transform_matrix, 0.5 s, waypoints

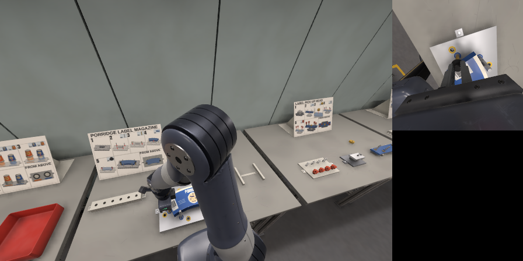R 305 199 964, 0 0 -100, 100 0 0, 16. Base. Head -14 39. Camera 23 133 1623, 75 -19 -63, -25 -97 0
matrix: 0.005 1.000 0.004 0.305 1.000 -0.005 0.004 0.199 0.004 0.004 -1.000 0.964; gripper: 0.016
base: 0.000 0.000 0.000
head: -0.250 0.680

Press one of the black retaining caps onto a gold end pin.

matrix: 0.005 1.000 0.004 0.304 1.000 -0.005 -0.006 0.198 -0.006 0.004 -1.000 0.958; gripper: 0.039
